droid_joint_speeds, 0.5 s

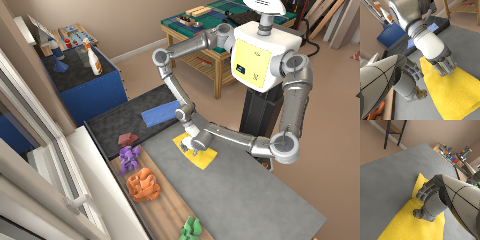R joints 74 40 -118 110 43 -12 21, 472 -19 17, 0 0 -100, -5 100 0, 32, tips 15 26 134, 25 75 136, 7 75 135, -11 75 131. L joints 58 44 -77 106 77 -42 -17, 568 40 82, 0 0 -100, -8 100 0, 36, tips 14 -24 134, 25 -76 135, 7 -77 135, -11 -77 132. Torso joints 791. Base. Camera 974 611 1061, -37 -59 -72, -81 58 -7

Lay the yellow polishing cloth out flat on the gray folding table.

[0.00, 0.00, 0.00, 0.00, 0.00, 0.00, 0.00, 0.81, 0.003, 0.014, 0.000, 0.001, -0.015, 0.002, 0.000, -0.013, 0.000, 0.000, -0.013, 0.000, 0.00, 0.00, 0.00, 0.00, 0.00, 0.00, 0.00, 0.65, 0.000, 0.000, 0.000, 0.000, 0.000, 0.000, 0.000, 0.000, 0.000, 0.000, 0.000, 0.000, 0.000, 0.000, 0.000, 0.000]
